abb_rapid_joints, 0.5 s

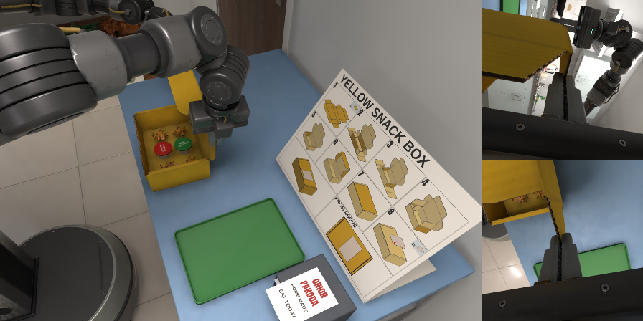R joints 113 12 -130 64 -56 47 -121, 645 -161 987, -8 24 -97, 100 0 -8, 2. L joints 66 40 -72 82 -21 48 -24, 605 100 1022, 0 -100 0, 5 0 100, 2. Torso joints 690. Base. Camera 543 -664 1528, 20 61 -77, 95 -31 0
T_ROB_R: MoveAbsJ [113.1,11.8,-130.2,63.7,-56.3,47.4,-120.6], vmax, fine, tool0;
T_ROB_R: g_MoveTo 1.7;
T_ROB_L: MoveAbsJ [66.3,40.5,-72.0,82.3,-20.5,47.5,-24.3], vmax, fine, tool0;
T_ROB_L: g_MoveTo 1.7;
Set_torso [689.7];
Set_base [0.0,0.0,0.0];

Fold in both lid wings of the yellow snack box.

T_ROB_R: MoveAbsJ [113.0,11.5,-130.3,63.4,-56.3,47.9,-120.8], vmax, fine, tool0;
T_ROB_R: g_MoveTo 0.2;
T_ROB_L: MoveAbsJ [67.0,40.2,-76.7,80.9,-15.3,49.0,-42.1], vmax, fine, tool0;
T_ROB_L: g_MoveTo 1.0;
Set_base [0.2,0.0,0.0];
